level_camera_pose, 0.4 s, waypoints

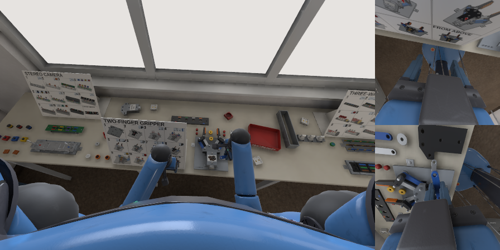R 214 788 281, -1 100 0, 20 1 -98, 15. L -101 785 210, 0 100 0, 100 0 -7, 72. Base. Camera 886, 0 86 51, 100 0 0
R554697320499600500520501402015 L475696302500600500600500493072 B500500500

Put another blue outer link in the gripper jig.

R555703314499600500494500400009 L475696303
